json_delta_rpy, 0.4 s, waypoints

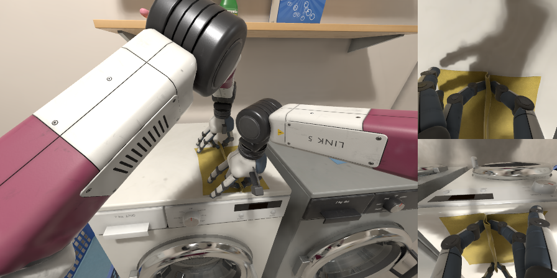R 616 203 869, 17 19 -97, -73 68 0, 1, tips 0 -11 144, 23 83 143, 0 7 145, -23 85 142. L 758 377 870, 12 12 -98, 73 -68 1, 1, tips 0 12 143, 23 -88 140, 0 -7 145, -23 -88 140. Camera 290 57 1210, 68 55 -48, 63 -78 0

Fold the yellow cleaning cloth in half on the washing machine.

{"right": {"position": {"x": 7.3, "y": -6.4, "z": 1.0}, "grip": 0.03, "thumb": {"thumb_x": 0.0, "thumb_y": -2.6, "thumb_z": 1.1}, "index": {"index_x": 0.0, "index_y": 13.8, "index_z": -9.4}, "middle": {"middle_x": 0.0, "middle_y": 3.6, "middle_z": 0.5}, "ring": {"ring_x": 0.0, "ring_y": 10.3, "ring_z": -6.4}}, "left": {"position": {"x": 0.1, "y": 0.1, "z": -0.6}, "grip": 0.00, "thumb": {"thumb_x": 0.0, "thumb_y": -1.4, "thumb_z": -0.4}, "index": {"index_x": 0.0, "index_y": -0.1, "index_z": -0.1}, "middle": {"middle_x": 0.0, "middle_y": 1.0, "middle_z": -0.3}, "ring": {"ring_x": 0.0, "ring_y": 0.1, "ring_z": 0.1}}}
